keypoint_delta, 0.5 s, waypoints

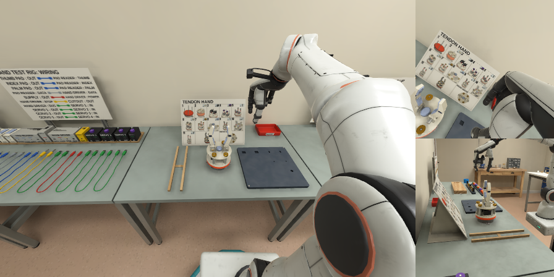R 205 314 571, -3 100 2, -3 -2 100, 37, tips 22 26 176, 22 107 178, 9 62 105, -14 57 94, -30 55 84. Base. Camera 620, 0 62 78, 100 0 0

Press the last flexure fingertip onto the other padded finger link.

R543488502502500494502500503t500500500i500500500m500500501r500500500l500500500 B500500500
